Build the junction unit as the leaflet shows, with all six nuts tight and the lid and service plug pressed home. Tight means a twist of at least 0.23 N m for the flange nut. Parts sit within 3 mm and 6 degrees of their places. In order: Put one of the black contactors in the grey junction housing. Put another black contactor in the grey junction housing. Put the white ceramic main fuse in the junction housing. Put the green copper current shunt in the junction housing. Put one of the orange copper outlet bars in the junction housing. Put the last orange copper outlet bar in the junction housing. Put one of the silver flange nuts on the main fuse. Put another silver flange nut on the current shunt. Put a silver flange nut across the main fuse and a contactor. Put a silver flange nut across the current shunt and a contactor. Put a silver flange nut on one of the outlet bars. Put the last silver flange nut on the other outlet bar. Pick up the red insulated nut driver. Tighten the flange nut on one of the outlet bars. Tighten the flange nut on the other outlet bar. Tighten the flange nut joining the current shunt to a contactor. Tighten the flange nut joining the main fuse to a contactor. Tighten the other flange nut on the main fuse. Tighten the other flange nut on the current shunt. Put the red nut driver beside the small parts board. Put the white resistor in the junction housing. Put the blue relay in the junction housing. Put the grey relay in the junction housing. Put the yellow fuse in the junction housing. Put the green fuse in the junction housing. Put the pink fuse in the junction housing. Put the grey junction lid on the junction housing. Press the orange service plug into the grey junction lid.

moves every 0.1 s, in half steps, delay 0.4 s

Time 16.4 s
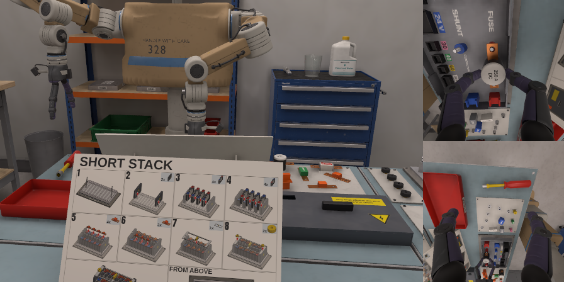C519 R377576562500600500509500600126t500426646i500574647e344484599 L487616544500600500490500401037t500527645i500473646e532519555

hold
hold
hold
hold
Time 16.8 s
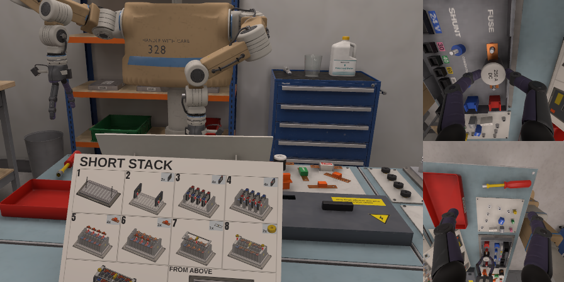C519 R377576562500600500509500600126t500426646i500574647e344484599 L487619543500600500490500401037t500526645i500473646e531521555

L503496503
L506498502
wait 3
Lt500484495i500524492
Lt500501500i500501500
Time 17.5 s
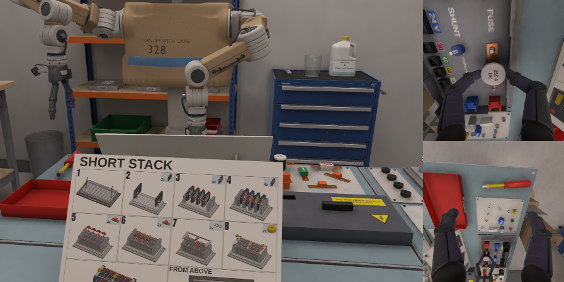C519 R377576562500600500509500600126t500426646i500574647e344484599 L488619543500600500490500401037t500527645i500473646e532521555

Lt500502500i500498500
Lt500503500i500497500
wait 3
Li500499500
Lt500501500
hold
L502498501i500499500
Lt500501500
hold
L503486503t500503500i500497500
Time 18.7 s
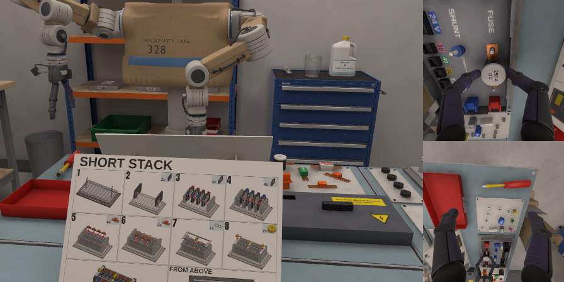C519 R377576562500600500509500600126t500426646i500574647e344484598 L488619543500600500490500401045t500531645i500469646e532521555

L505462504
L525448511500494500500t500502501
L560450524500486500500
L594464537500480500500
L615482546503474500500
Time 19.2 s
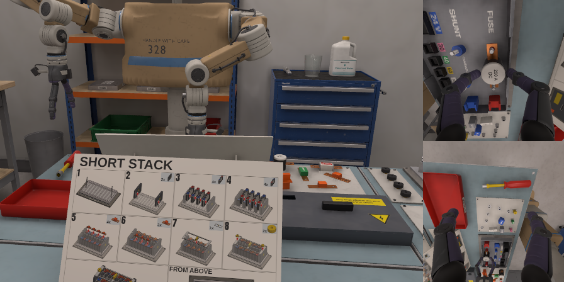C519 R377576562500600500509500600126t500426646i500574647e344484598 L488616543500600500490500401050t500533645i500467646e533519555

L625494550503472500500
L625500550503472500500e619496542
L625500550501472498500e613492552
L625498550501472498500
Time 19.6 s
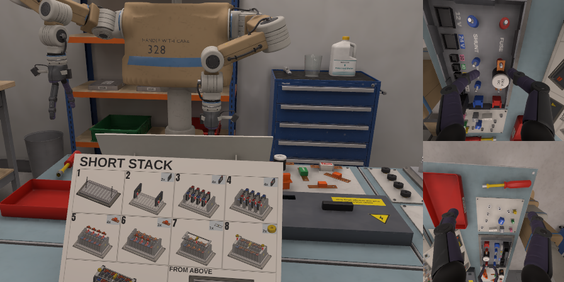C519 R377576562500600500509500600126t500426646i500574647e344484598 L506609550500600499504499400051t500534646i500466646e553514556

L624498551501472498500
L622500550501472498500
L612500547501474498500
L593502538500478500500
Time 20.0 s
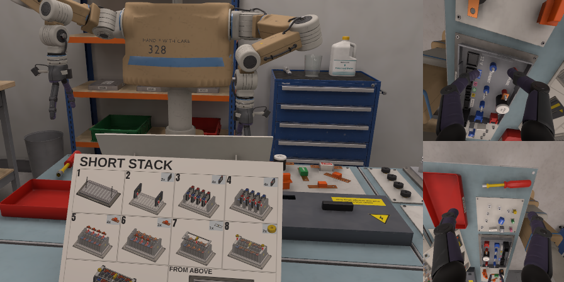C519 R377576562500600500509500600126t500426646i500574647e344484599 L533609560500600499525499403051t500534646i500466646e579513568

L564508527500486500500
L535516514501492498500
L513518506
L503514503
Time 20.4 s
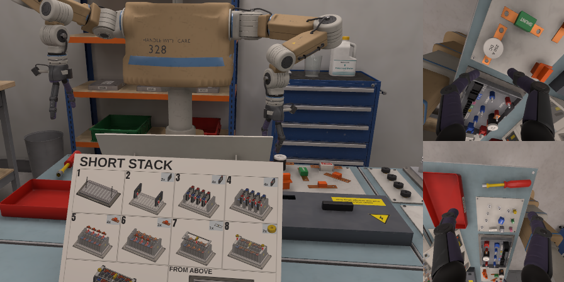C519 R377576562500600500509500600126t500426646i500574647e344484598 L557609569500600500543500410051t500534646i500466646e599514590

L500508503
L500502503
L499500502
hold
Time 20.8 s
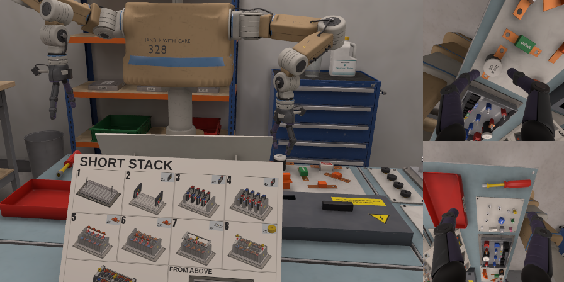C519 R377576561500600500509500600126t500426646i500574647e344484598 L561613571500600500546500411051t500534646i500466646e601515594

hold
hold
hold
L497496503
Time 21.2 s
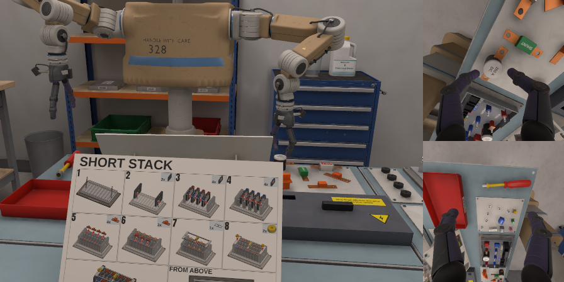C519 R377576562500600500509500600126t500426646i500574647e344484598 L562614571500600500546500411051t500534646i500466646e601515593

L496496502
hold
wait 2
L496512502499498502500
L494526501499496502500
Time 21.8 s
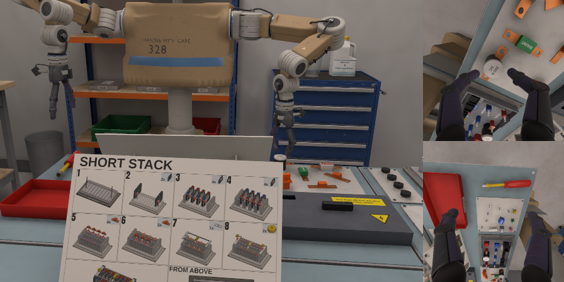C519 R377576562500600500509500600126t500426646i500574647e344484598 L561614571500600500546500411051t500534646i500466646e601515593

L496532502500496500500
L499528502
L499514502
hold
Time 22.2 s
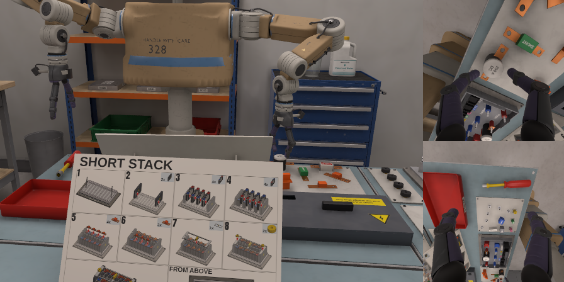C519 R377576562500600500509500600126t500426646i500574647e344484598 L560617571500600500547500412051t500534646i500466646e600517592

hold
L500498503t500495500i500506501
L500500503i500510501
Lt500495500i500505500
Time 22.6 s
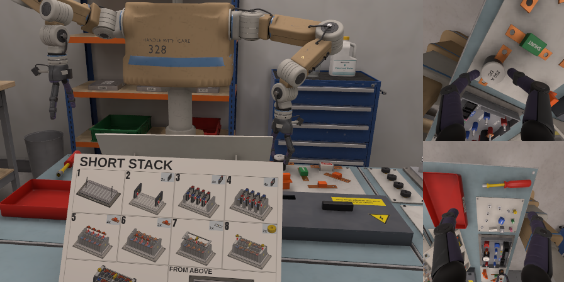C519 R377576562500600500509500600126t500426646i500574647e344484598 L560621571500600500548500412051t500534646i500466646e599519591

Lt500494500i500506500
Lt500493498i500510497
Lt500483495i500525492
Lt500477492i500534486
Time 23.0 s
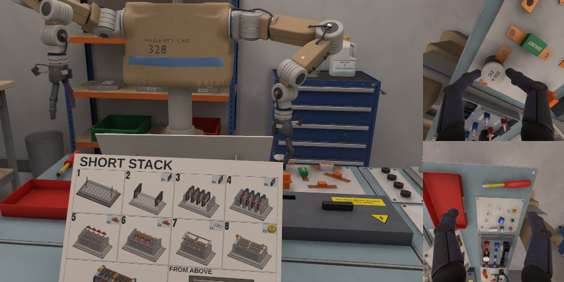C519 R377576562500600500509500600126t500426646i500574647e344484598 L560621571500600500548500412040t500529647i500472647e599519591

L499494502t500479492i500532487
L499476502t500478492i500532487
L497454503i500531488
L492428501t500479493e503468503
L478414498i500532487e498462490
L441430493t500477491i500534485e471470450
L404460487t500476491i500535485e438484406
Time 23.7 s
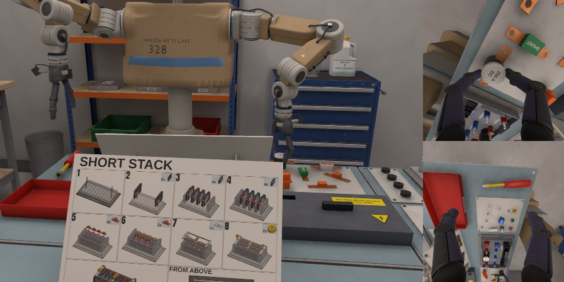C519 R377576561500600500509500600126t500426646i500574647e344484598 L560617571500600500548500412037t500527646i500473647e600517592

L383480484e412490387
L378490481e392496392
L378496484e385500407
L380496488502498501500e378484424
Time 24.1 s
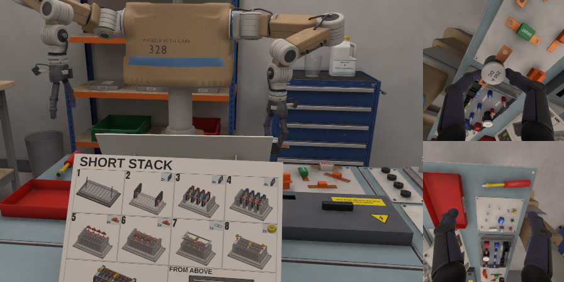C519 R377576562500600500509500600126t500426646i500574647e344484598 L549604569500600499548500412037t500527646i500473647e594511583

L381496487e377484439
L379496483t500477492i500534486e374494455
L381496484e386502468
L389498486e393504481
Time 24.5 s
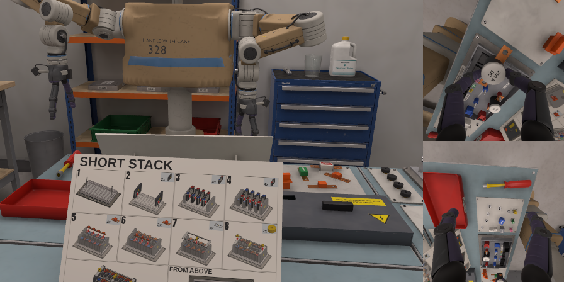C519 R377576561500600500509500600126t500426646i500574647e344484598 L523603565500600500549500413037t500527646i500473647e569510562

L415516489
L445534494
L476540498
L494534501
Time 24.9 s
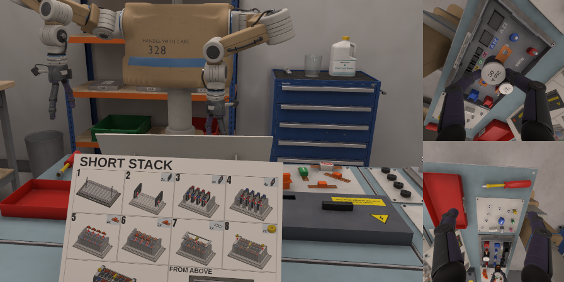C519 R377576562500600500509500600126t500426646i500574647e344484599 L497604561501600501549500413037t500527646i500473647e543509555

L504518501
hold
hold
hold
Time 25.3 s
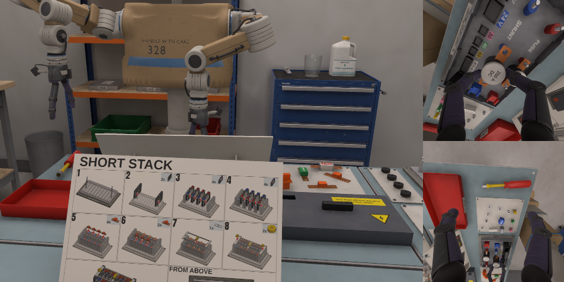C519 R377576562500600500509500600126t500426646i500574647e344484599 L489612560500600501549501413037t500527646i500473647e535516555

hold
hold
L506496502
hold
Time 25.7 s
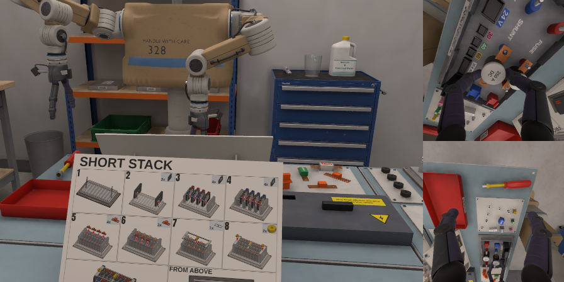C519 R377576562500600500509500600126t500426646i500574647e344484599 L489613560500600500549500413037t500527646i500473647e535516555

hold
hold
hold
hold
hold
